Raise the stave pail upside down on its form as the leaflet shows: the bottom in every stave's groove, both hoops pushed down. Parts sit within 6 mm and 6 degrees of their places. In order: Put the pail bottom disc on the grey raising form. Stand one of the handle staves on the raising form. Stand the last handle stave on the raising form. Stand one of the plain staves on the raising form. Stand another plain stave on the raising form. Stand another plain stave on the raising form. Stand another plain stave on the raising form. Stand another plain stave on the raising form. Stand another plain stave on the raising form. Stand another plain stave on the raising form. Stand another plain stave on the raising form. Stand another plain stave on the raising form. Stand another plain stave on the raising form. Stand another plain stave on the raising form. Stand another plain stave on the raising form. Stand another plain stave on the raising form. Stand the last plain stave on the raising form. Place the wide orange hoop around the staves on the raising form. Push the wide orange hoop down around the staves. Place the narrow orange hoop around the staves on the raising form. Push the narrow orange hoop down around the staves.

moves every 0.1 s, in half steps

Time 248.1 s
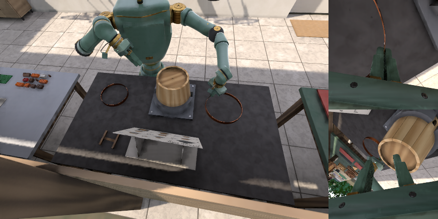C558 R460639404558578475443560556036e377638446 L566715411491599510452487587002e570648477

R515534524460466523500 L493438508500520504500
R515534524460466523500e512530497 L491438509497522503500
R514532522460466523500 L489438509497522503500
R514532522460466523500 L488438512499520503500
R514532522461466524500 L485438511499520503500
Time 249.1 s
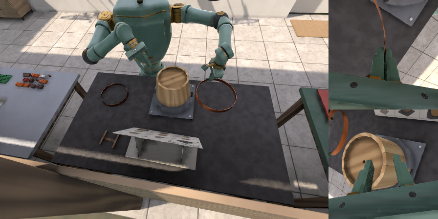C558 R468655415549573451413534464036e380653445 L559683417490599512492487599002e574631482

R509522520462464524500 L472446520498524501500
R509520520462464522500 L468450521499526503500
R506518519462464522500 L464454523498526501500
R505518520462466524500e496532506 L462456522497526499500
R505516520462466524500 L459460525497528499500
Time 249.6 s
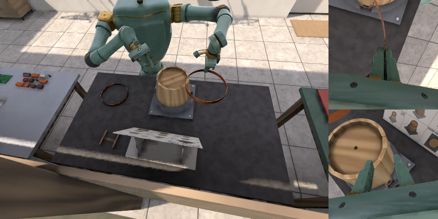C558 R470661420551564443428495430036e379661447 L550670423493599513516488598002e574624485

R506514519462464522500 L455468527498530501500
R505512520460464523500 L451474529498530501500
R503512521460466523500 L449480528497530499500
R502512519459466521500 L449488528495532498500
R502510519459466521500 L449496528497532497500
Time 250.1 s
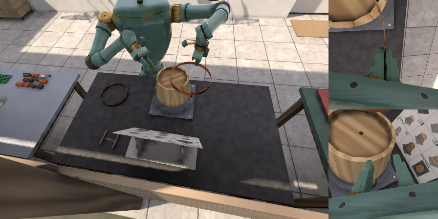C558 R471665425558553438459454421036e375668450 L536664430498599512544490589002e573619486

R503508521459466521500 L452502526497532497500
R503508521459466521500 L457508522497530497500
R503510521456466520500 L464512518497526497500
R503510521455468518500 L472514515498524496500
R500510520455470516500 L481512511498522496500
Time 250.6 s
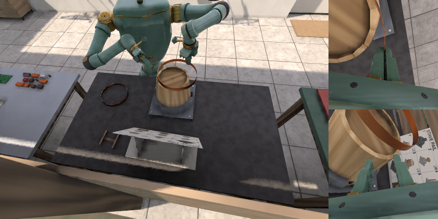C558 R472668430568541439494420440036e368671453 L526667435505599509566489574002e571619484

R503508521453472517500 L485510507497518497500
R504510523454472514500 L491508504497514499500
R506512524454472514500 L495506504497512499500
R505512522462476513500 L497504503497508499500
R504512518477486508500e485498507 L496502502
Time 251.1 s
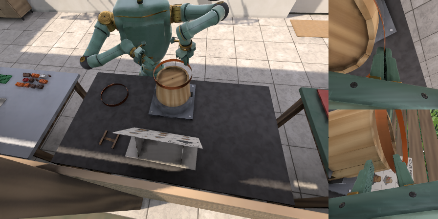C558 R473671435578527443518404479036e361673458 L523670437509599507575489565002e570619483

R503510512488492503500 L498502501
hold
R501500502
hold
hold
R501510502 L499506507499498503500
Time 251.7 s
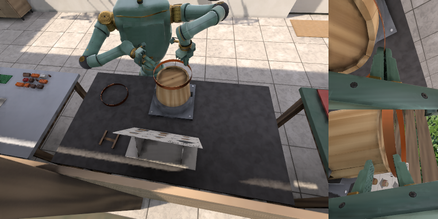C558 R474672437579525445520403485036e360673458 L523670437509599507575489565002e570619483

R503520503 L497516512500494504500
R509526500 L499526512502492504500
R514524496 L500532509
R516520493e506510499 L500534504e507528497
R519514489e518510496 L499530503498500501500
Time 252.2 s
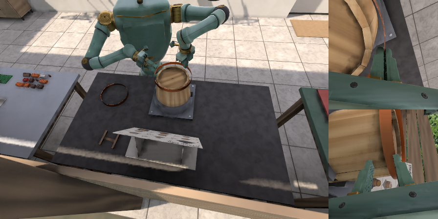C558 R477678436579525445520403485036e362677459 L523678439507599508572489568002e572625483

R519510489500502500500e519510494 L498522501
R516506491e517506494 L500514500
R508502494
R505500498
L499498503
